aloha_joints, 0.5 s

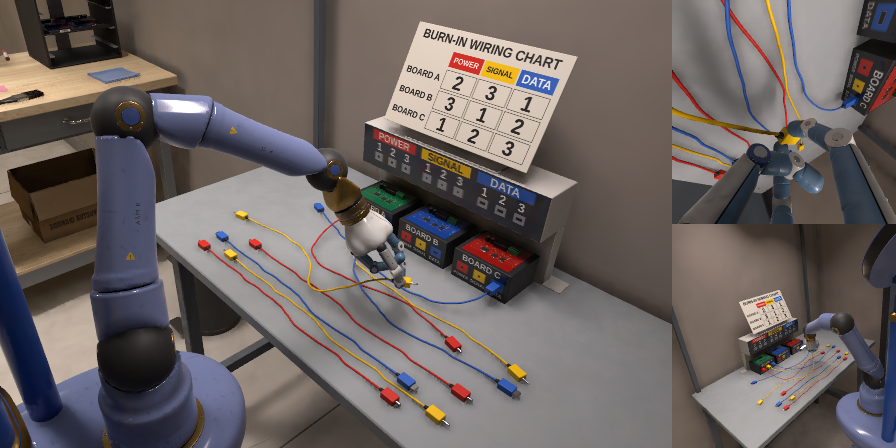R joints -66 27 -80 115 3 35 40, 514 -109 944, 32 -45 -83, 55 -62 55, 23, tips 0 28 102, 15 5 145, -14 3 144. Torso joints 414. Base. Camera -133 -618 1569, 59 61 -53, 73 -68 3
[-1.145, 0.463, -1.392, 2.014, 0.060, 0.615, 0.695, 0.16, 0.000, 0.028, 0.102, 0.015, 0.005, 0.145, -0.014, 0.003, 0.144, 0.414, 0.000, 0.000, 0.000]

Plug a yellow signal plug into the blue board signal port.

[-1.041, 0.351, -1.162, 2.003, 0.041, 0.468, 0.439, 0.06, 0.000, 0.029, 0.102, -0.002, 0.002, 0.137, 0.002, 0.003, 0.136, 0.414, 0.000, 0.000, 0.000]
